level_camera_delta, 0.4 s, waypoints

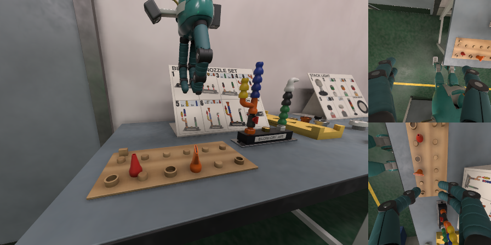R 19 -9 257, 1 100 3, -22 -3 98, 34, tips 0 -26 145, 12 25 147, -12 25 146. L -335 -172 192, 0 100 0, 96 0 27, 126, tips 0 75 145, 12 -74 147, -12 -74 147. Base. Head -16 15. Camera 165, 0 26 97, 100 0 0

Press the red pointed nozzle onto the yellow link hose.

R390581451496502501501t500499500i500500500m500500500 L500499500500500500500 B500500500
